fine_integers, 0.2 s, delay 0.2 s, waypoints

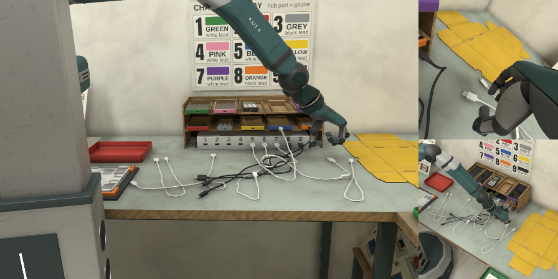R 119 -718 871, 14 -2 -99, -13 -99 0, 14, tips 17 26 106, 18 67 107, 6 44 74. Base. Camera -742 -263 1178, 95 -14 -29, -15 -99 -3
11899,-71835,87120,31168,-2069,2192,1427,1717,2598,10623,1764,6685,10716,615,4366,7418,0,0,0

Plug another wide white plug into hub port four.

11890,-71828,87120,31164,-2096,2153,1206,1736,2721,10646,1765,6482,10731,614,4388,7392,10,-1,9
